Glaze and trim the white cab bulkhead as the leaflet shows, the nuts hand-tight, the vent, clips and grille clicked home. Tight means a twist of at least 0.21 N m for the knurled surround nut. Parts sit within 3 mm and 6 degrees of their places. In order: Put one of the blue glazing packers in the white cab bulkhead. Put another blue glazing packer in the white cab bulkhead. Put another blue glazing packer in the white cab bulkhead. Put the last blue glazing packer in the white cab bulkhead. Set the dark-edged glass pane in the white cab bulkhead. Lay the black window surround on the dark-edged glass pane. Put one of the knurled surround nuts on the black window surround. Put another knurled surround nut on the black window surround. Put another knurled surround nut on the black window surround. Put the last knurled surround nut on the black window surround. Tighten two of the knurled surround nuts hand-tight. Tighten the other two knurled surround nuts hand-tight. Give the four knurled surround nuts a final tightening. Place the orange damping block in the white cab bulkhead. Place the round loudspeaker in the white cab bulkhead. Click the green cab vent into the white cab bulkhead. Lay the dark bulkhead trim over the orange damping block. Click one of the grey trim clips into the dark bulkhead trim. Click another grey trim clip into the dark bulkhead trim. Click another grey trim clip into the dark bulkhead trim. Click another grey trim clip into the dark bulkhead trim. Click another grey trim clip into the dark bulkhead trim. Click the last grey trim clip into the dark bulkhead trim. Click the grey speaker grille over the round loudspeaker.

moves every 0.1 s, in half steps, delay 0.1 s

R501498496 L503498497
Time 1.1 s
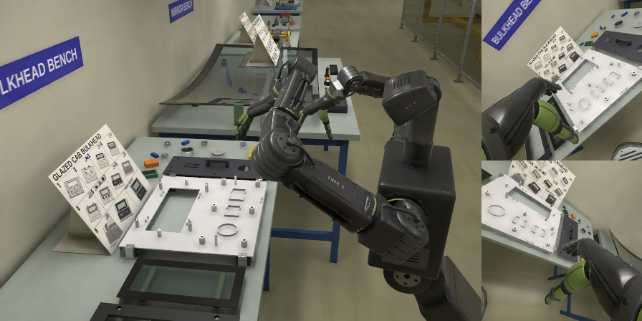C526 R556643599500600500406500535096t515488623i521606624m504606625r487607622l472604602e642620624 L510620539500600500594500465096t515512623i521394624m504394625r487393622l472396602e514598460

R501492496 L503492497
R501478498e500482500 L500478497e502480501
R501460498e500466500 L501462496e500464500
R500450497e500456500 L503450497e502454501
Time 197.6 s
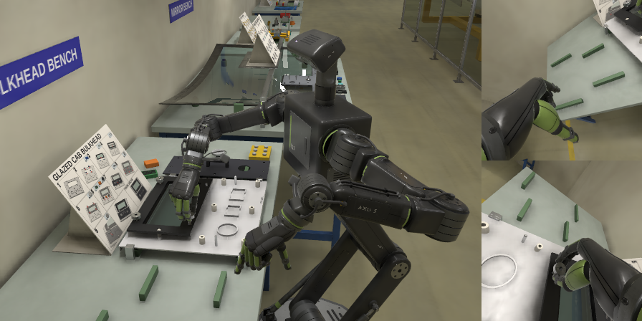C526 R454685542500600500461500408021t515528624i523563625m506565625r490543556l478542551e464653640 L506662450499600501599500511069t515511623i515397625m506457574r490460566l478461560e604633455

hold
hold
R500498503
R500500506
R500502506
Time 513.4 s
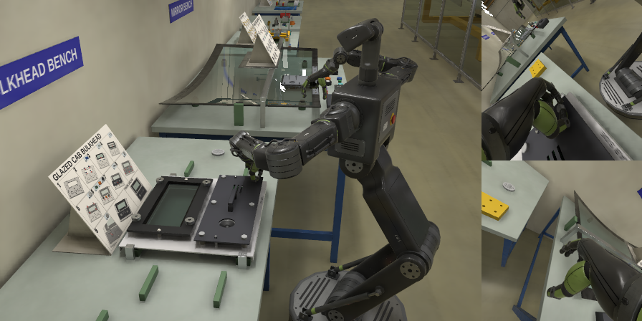C526 R583661763500600500407500537081t515499625i524594626m507595625r490540566l479540559e679627744 L509694615501600503461503408004t518467606i518441608m507455563r490457556l478458551e524632525

L500510500t500498499
Lt500497499i501506497
Li501507497m500499499r500499499l500499499
Lt499496499i501507496
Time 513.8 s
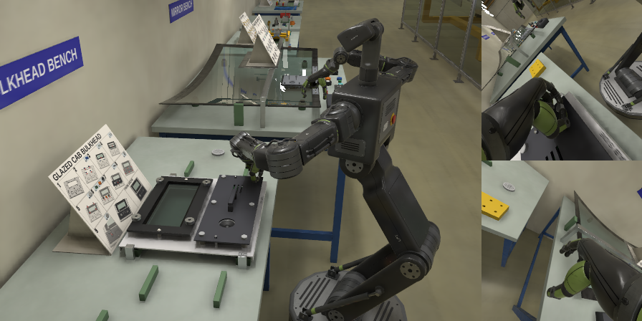C526 R583661763500600500407500537081t515499625i524594626m507595625r490540566l479540559e679627744 L510695615501600503461503408004t518467605i519441608m507456565r490458558l479459553e524632525

Li501508496r500499498
Lt499497499i501506497m500500499r500500499
L497502500t500499500i501503499m500501500
Lt500501500i500499500r500500501
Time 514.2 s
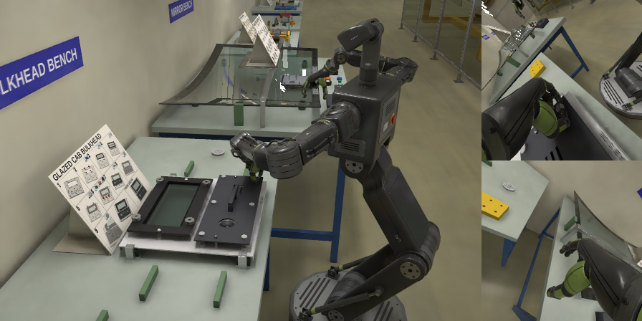C526 R583661763500600500407500537081t515499625i524594626m507595625r490540566l479540559e679627744 L510695615501600503461503408004t518467605i518441608m507455563r490457556l478458552e524632525

L497500500t500504502i500497500m500500501
Lt499506502i499495500
L500492500t499508501i499492500m500500504r500501502l500502503
L500482500t499506500i499494500m500500506r500503504l500501503
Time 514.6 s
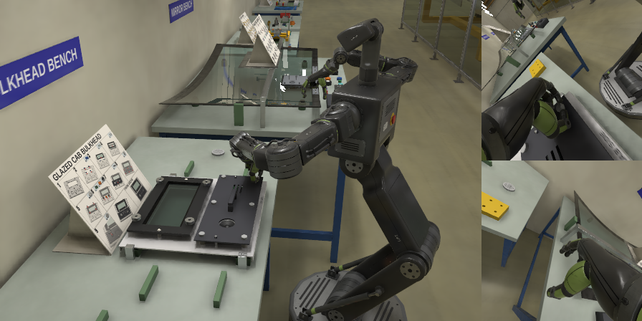C526 R583661763500600500407500537081t515499625i524594626m507595625r490540566l479540559e679627744 L509695615501600503461503408009t518470607i518437608m507455564r490457557l478458552e524632525

L502480504t499501500i499497500m500500506r500501503l500502505
L506486511m500500505r500500502l500500503
L508492518m500501504r500500502l500500503
L507498522
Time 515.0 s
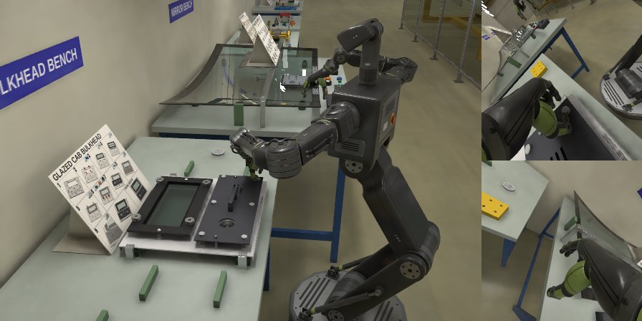C526 R583661763500600500407500537081t515499625i524594626m507595625r490540566l479540559e679627744 L510692616501600503461503408016t517474607i517432608m507456571r490459561l478460556e524631525

L505502515r500500502
L503506505r500500502l501500501
L501508498m500500501
L500508497r500500502
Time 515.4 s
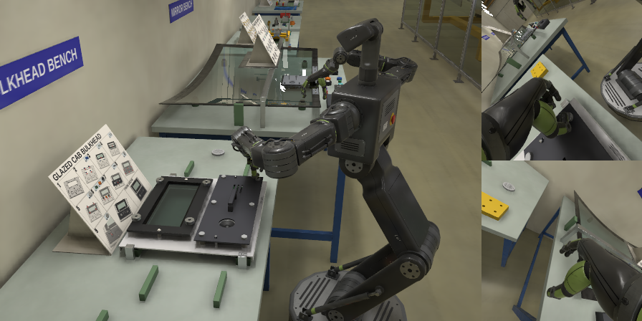C526 R582661763500600500407500537081t515499625i524594626m507595625r490540566l479540559e679627744 L511692619501600503461503408014t517474607i517432608m507457573r490459563l478460558e522632527

L500508497l500501501
Lr500501502
hold
hold
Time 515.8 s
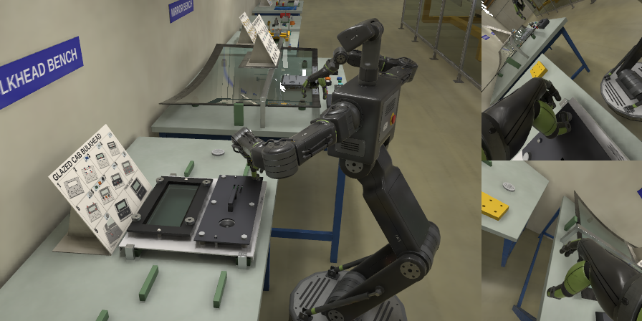C526 R583661763500600500407500537081t515499625i524594626m507595625r490540566l479540559e679627744 L511693619501600503461503408014t517473606i517432608m507457574r490459565l479461559e522632527

L500498500t501501501
L500486500
L500464497t501501501
L500444500
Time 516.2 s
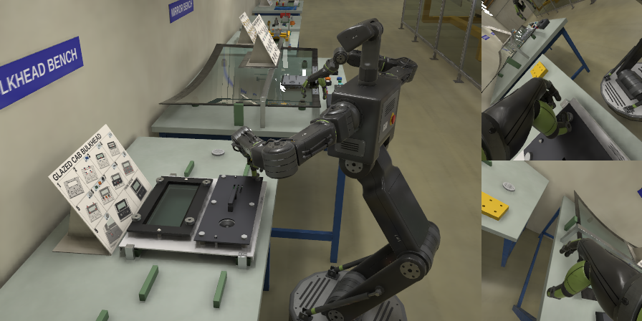C526 R582661763500600500407500537081t515499625i524594626m507595625r490540566l479540559e679627744 L511691619501600503461503408014t518474606i517432608m507457574r490460566l478461559e522632527

L495426512
L487416528500498500500t499500500
L477432549500488500500
L468460568498480499500
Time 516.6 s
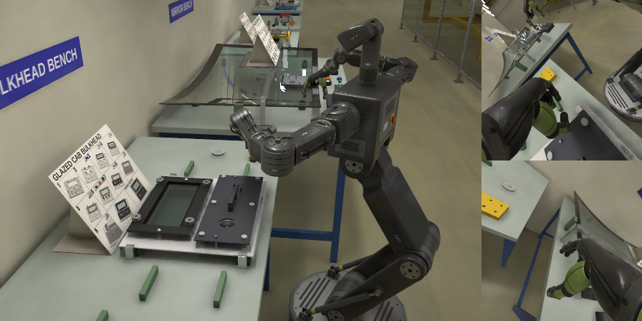C526 R583661763500600500407500537081t515499625i524594626m507595625r490540566l479540559e679627744 L509675623501600503463503407015t517474607i517432608m507457574r490460566l478461559e520631528

L460480584498476499500e440500564
L457494593500476500500e440498575
L455500596499476502500
L455502596499474502500
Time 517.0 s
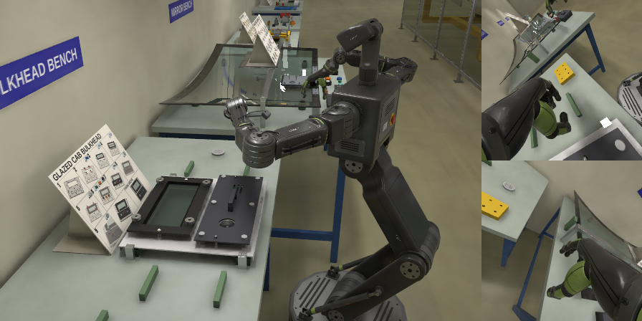C526 R582661763500600500407500537081t515499625i524594626m507595625r490540566l479540559e679627744 L500672642501600502480502402015t517474607i517432608m507457574r490460566l478461559e508631542

L456500594502474501500
L456500594502476501500
L455500593500476503500
L455498593500476503500e475490594
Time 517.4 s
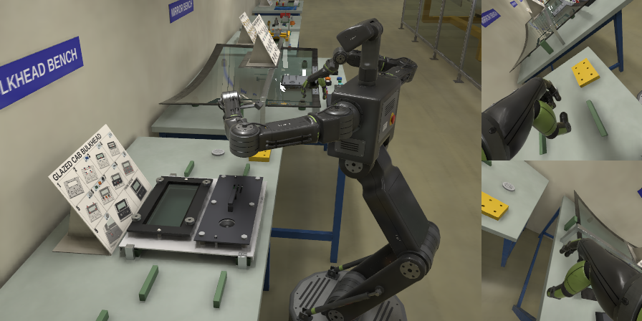C526 R582661763500600500407500537081t515499625i524594626m507595625r490540566l479540559e679627744 L490672663501600502498502400015t517474607i517432608m507457574r490460566l478461559e498632561

L456498591500476503500e481488592
L453496591500476503500e487490595
L452500593500474500500e495492598
L452498596500474500500
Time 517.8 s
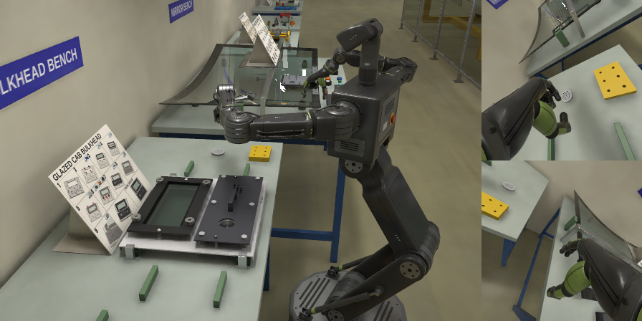C526 R582662763500600500407500537081t515499625i524594626m507595625r490540566l479540559e679627744 L480671684501600501517500401015t517474607i517432608m507457574r490460566l478461559e493630582

L453500594500476503500
L454502590500478503500
L463512568500482503500
L475522544502488501500
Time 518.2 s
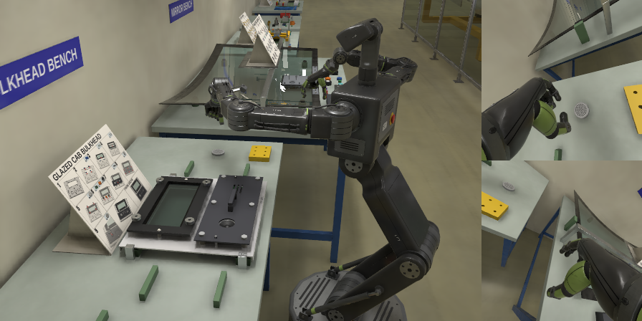C526 R582662764500600500407500537081t515499625i524594626m507595625r490540566l479540559e679627743 L470672705501600500533499406015t517474607i517432608m507457574r490460566l478461559e495628606

L488518516502494501500
L496506502
hold
hold
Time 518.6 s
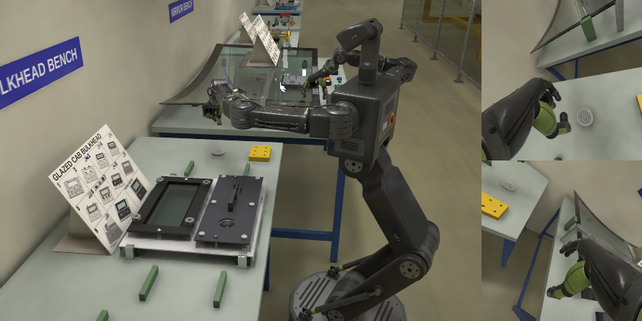C526 R582661763500600500407500537081t515499625i524594626m507595625r490540566l479540559e679627743 L468675709501600500537500407015t517474607i517432608m507457574r490460566l478461559e497630613

hold
hold
L501498496
hold
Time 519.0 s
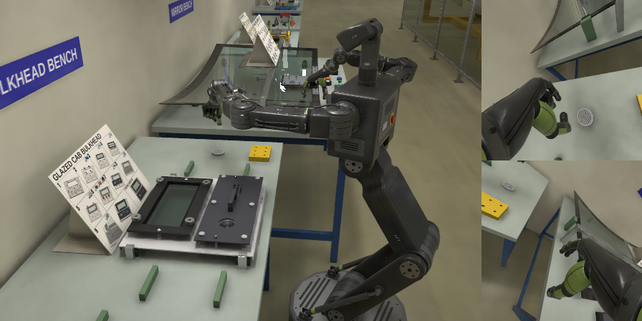C526 R582661763500600500407500537081t515499625i524594626m507595625r490540566l479540559e679627743 L468675709501600500537500407015t517474607i517432608m507457574r490460566l478461559e497630613

hold
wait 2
Lt501502504i500497506m499500504
Lt501512513i500485515m498495522
Lt500526517i504472516m498472543
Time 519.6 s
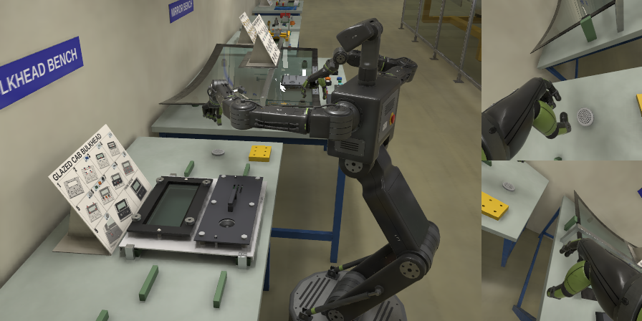C526 R582661763500600500407500537081t515499625i524594626m507595625r490540566l479540559e679627743 L468675709501600500537500407016t517475608i517431610m506457575r490460566l478461559e497630613

Lt498532511i506469508m501448543
Lt499524503i503481501m502448526
Lt498512499i503492499m501464507
Lt499506499m500483500
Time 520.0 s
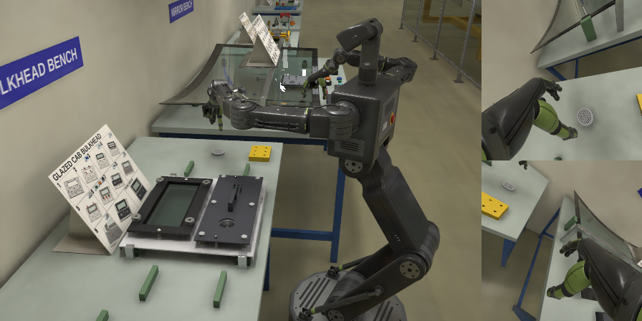C526 R582661763500600500407500537081t515499625i524594626m507595625r490540566l479540559e679627743 L468675709501600500537500407089t516507624i522396625m506411625r490460566l478461559e497630613

Li502500500
Lt500501500
L500504497t500488501i500509501m500510500
L500524497i500512500m500512500
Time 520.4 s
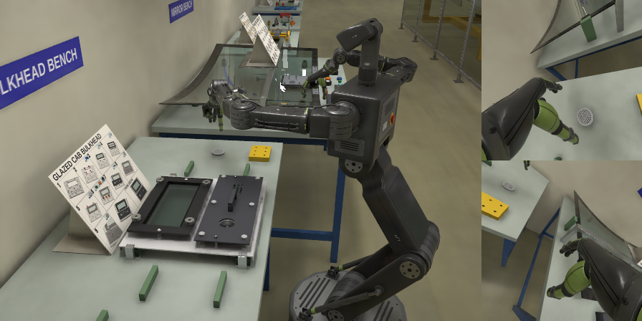C526 R582661763500600500407500537081t515499625i524594626m507595625r490540566l479540559e679627743 L468675709501600500537500407096t515513623i524396625m506394625r490460566l478461559e497630613

L501546498t500487501i500511500m500512500
L501568498t500494501i500500501m500501501r500500499e503526503
L503580500t500504499i500501500m500502500r499500500e505532507
L504580498t500498500i500504500m500503500
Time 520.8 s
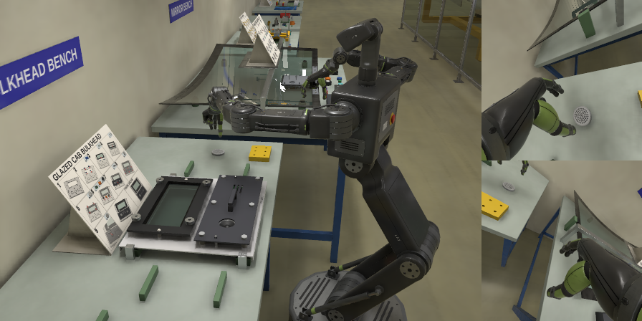C526 R582662763500600500407500537081t515499625i524594626m507595625r490540566l479540559e679627743 L468685709501600500537500407077t515498625i523407626m506406625r490460566l478461559e498634613

L503568497t501480500i500512500m500512499r500499498l501500498
L500550497t500501499i500500499m500501500r501500500l501500500
L500530497t500501500i500500499m500501500
L500510497t499509499i500495500m500495500r500500501l500500501
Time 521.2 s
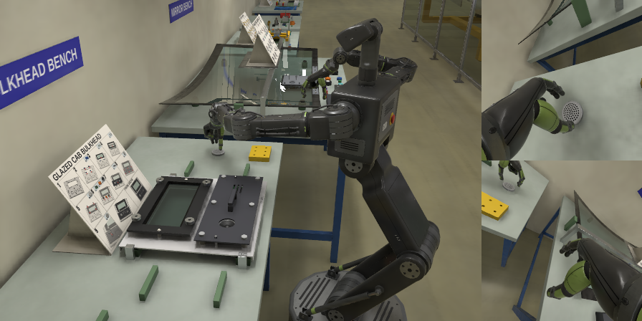C526 R582661763500600500407500537081t515499625i524594626m507595625r490540566l479540559e679627743 L468700709501600500537500407061t516489626i523414626m506413625r490460565l479461558e499642614

L501500496
Li500498500
hold
hold
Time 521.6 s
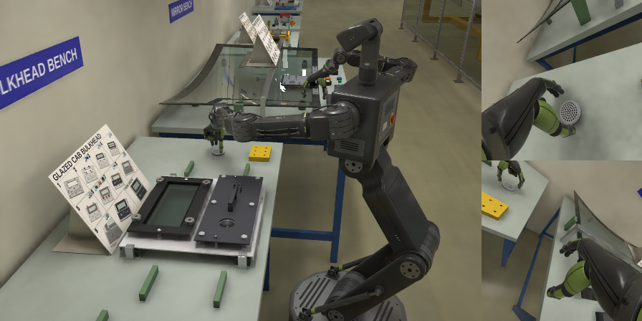C526 R582661763500600500407500537081t515499625i524594626m507595625r490540566l479540559e679627743 L468702709501600500537500407074t515498625i523409625m506408625r490460566l479461559e499643614

hold
L501508493
L502518491500498503500
L502520491
L501514496500500500500
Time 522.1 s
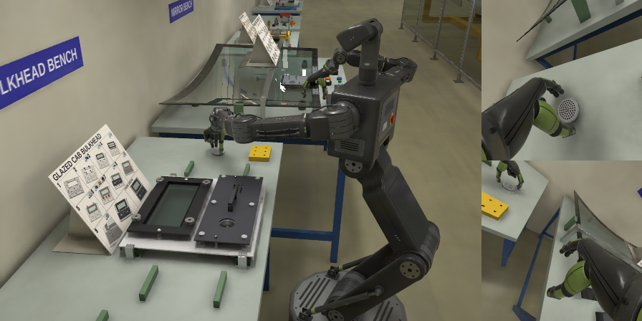C526 R582661763500600500407500537081t515499625i524594626m507595625r490540566l479540559e679627743 L468704708499600500538500407075t515498625i523409625m506408625r490460566l479461559e499644614

L501510498
L503504500
hold
hold
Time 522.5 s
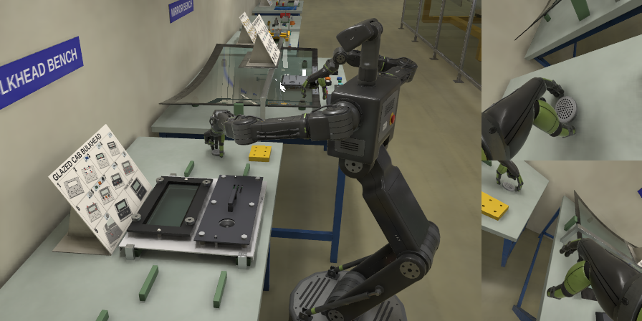C526 R582662763500600500407500537081t515499625i524594626m507595625r490540566l479540559e679627743 L468707708500600500538500407075t515498625i523409625m506408625r490460566l479461559e499645614

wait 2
Lt500496500i500506500m500506500
Lt500490500i500512500m500512500
Lt500490500i500512500m500512500
Lt500490500i500512500m500512500
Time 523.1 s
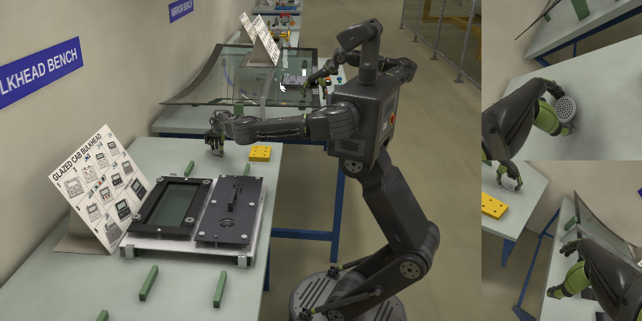C526 R582661763500600500407500537081t515499625i524594626m507595625r490540566l479540559e679627743 L468707708500600500538500407060t515492625i523417625m506417625r490460566l479461559e499645614

Lt500496500i500501500m500505500
Lt500499500i500501500m500500499
Lt501492499i500502499m500501499r500500498l500500499
Lt501486499i499506500m500505499r500500497l500500497
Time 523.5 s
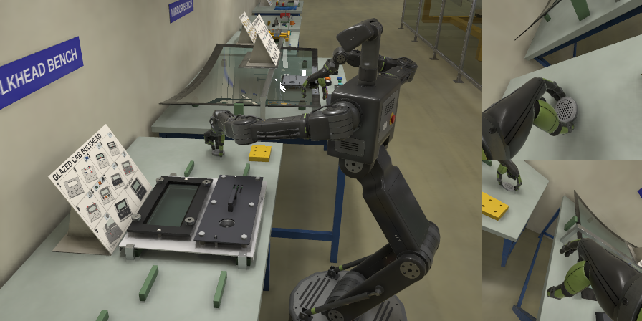C526 R582661763500600500407500537081t515499625i524594626m507595625r490540566l479540559e679627743 L468707708500600500538500407055t515490625i524420626m506421625r490460566l479461559e499645614

Lt501486499i499507499m500506499l501500497
Lt500485498i499510499m500509498r500500497
Lr500500497l501499498
L501496496m500508499l500500498
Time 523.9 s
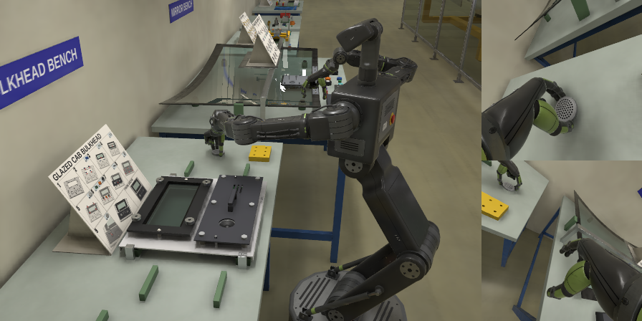C526 R582661763500600500407500537081t515499625i524594626m507595625r490540566l479540559e679627743 L468707708500600500538500407052t515489624i524421625m506422625r490460562l479461556e499645614

L501488496r500500497l500500498
L500464497l500500498
L501440498r500499497l500499498
L501414498
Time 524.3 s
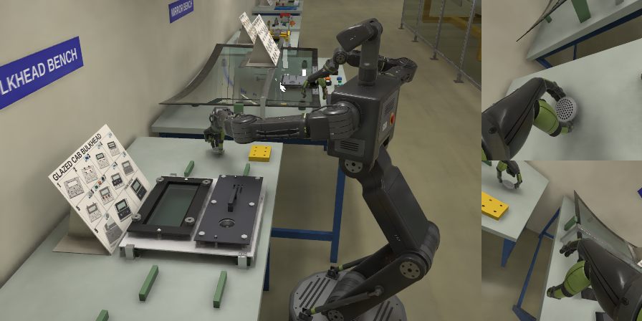C526 R582661763500600500407500537081t515499625i524594626m507595625r490540566l479540559e679627743 L468702708500600500538500407052t515489624i524422625m506422625r491460559l479460553e499644613

L502398494e491444492
L504392483r499499499l500499498
L506400466
L506430434
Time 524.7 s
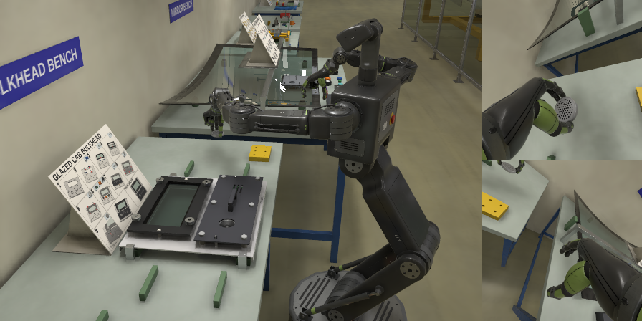C526 R583662763500600500407500537081t515499625i524594626m507595625r490540566l479540559e679627743 L469681706499600500538500407052t515489624i524422625m506422625r490459557l479459552e497633610

L507458406r500499499
L507480390e488490395
L509496389e496496394
L510502387e505500393
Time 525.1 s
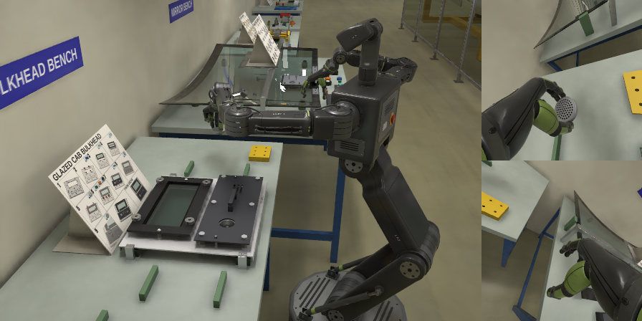C526 R582661763500600500407500537081t515499625i524594626m507595625r490540566l479540559e679627744 L470672686499600500538501407052t515489624i524422625m506422625r490458556l478459551e493628591

L511504386e512506394
L511502386e522506392
L513500387e528502400
L513502387e536502399
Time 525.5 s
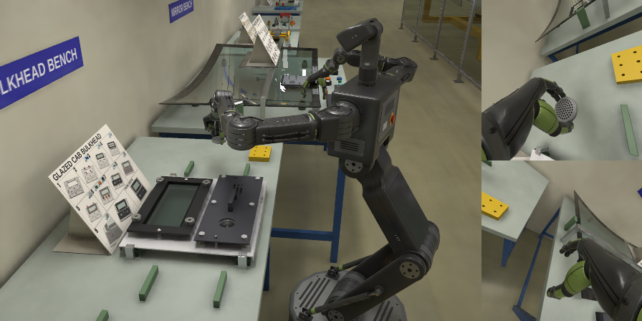C526 R582662763500600500407500537081t515499625i524594626m507595625r490540566l479540559e679627743 L472673662499600501538501407052t515489624i524422625m506422625r490458556l478459551e496629567

L511502389e544502403
L511502389
L511500389
L510500390
